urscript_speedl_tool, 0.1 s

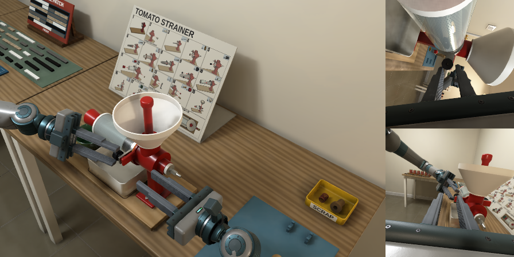R -88 669 594, -76 1 66, 66 0 76, 35. L -196 705 717, 92 16 -36, 28 -91 31, 30. Base. Camera 888, 1 65 76, 100 -2 0

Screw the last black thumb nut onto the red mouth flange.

speedl(in_tool([-0.004, 0.007, 0.000, 0.00, 0.00, 0.00]), a=5) # right
rq_move(186) # right
speedl(in_tool([0.019, -0.090, 0.013, 0.16, -0.01, -0.46]), a=5) # left
rq_move(198) # left
set_base([0.000, 0.000, 0.00])
